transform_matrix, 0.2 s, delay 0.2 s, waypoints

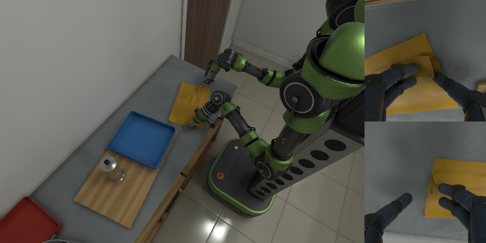R 505 -125 63, 28 20 -94, -54 84 2, 38, tips 0 -28 146, 12 27 147, -12 27 147. L 419 152 23, 34 -8 -94, 19 98 -2, 22, tips 0 19 144, 12 -19 146, -12 -20 146. Base. Camera 184 694 978, 26 -45 -85, -84 -55 4
right matrix: -0.797 -0.536 0.279 0.505 -0.497 0.844 0.201 -0.125 -0.343 0.021 -0.939 0.063; gripper: 0.038; thumb: 0.000 -0.028 0.146; index: 0.012 0.027 0.147; middle: -0.012 0.027 0.147
left matrix: -0.921 0.185 0.343 0.419 0.168 0.983 -0.079 0.152 -0.351 -0.015 -0.936 0.023; gripper: 0.022; thumb: 0.000 0.019 0.144; index: 0.012 -0.019 0.146; middle: -0.012 -0.020 0.146
base: 0.000 0.000 0.000

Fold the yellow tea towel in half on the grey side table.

right gripper: 0.039; index: 0.012 0.027 0.146; middle: -0.012 0.027 0.146
left matrix: -0.923 0.187 0.337 0.418 0.171 0.982 -0.075 0.149 -0.345 -0.012 -0.939 0.022; gripper: 0.019; thumb: 0.000 0.019 0.145; index: 0.012 -0.018 0.147; middle: -0.012 -0.018 0.147
